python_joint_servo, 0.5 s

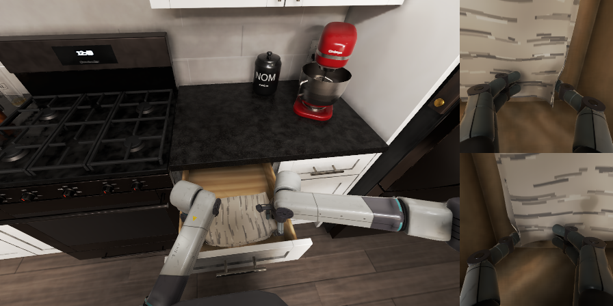R joints 51 55 -87 117 58 -73 66, 398 -221 756, -9 4 -100, 100 0 -9, 51, tips 0 -34 145, 12 33 146, -12 33 147. L joints 4 -7 -30 101 -1 -107 30, 400 62 759, -8 -5 -100, -100 1 8, 51, tips 0 35 145, 12 -33 146, -12 -33 146. Torso joints 305. Camera 114 -12 1484, 68 -9 -73, -12 -99 1
right.servo_j([0.894, 0.953, -1.522, 2.039, 1.012, -1.282, 1.148])
right.gripper.move(0.051)
right.move_thumb(0.000, -0.034, 0.145)
right.move_index(0.012, 0.033, 0.146)
right.move_middle(-0.012, 0.033, 0.147)
left.servo_j([0.076, -0.125, -0.528, 1.755, -0.019, -1.865, 0.524])
left.gripper.move(0.051)
left.move_thumb(0.000, 0.035, 0.145)
left.move_index(0.012, -0.033, 0.146)
left.move_middle(-0.012, -0.033, 0.146)
torso.move(0.305)

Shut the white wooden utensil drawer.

right.servo_j([0.897, 0.948, -1.520, 2.031, 1.016, -1.284, 1.144])
right.move_middle(-0.012, 0.034, 0.147)
left.servo_j([0.084, -0.126, -0.525, 1.748, -0.016, -1.866, 0.523])
left.move_thumb(0.000, 0.034, 0.145)
left.move_middle(-0.012, -0.034, 0.146)
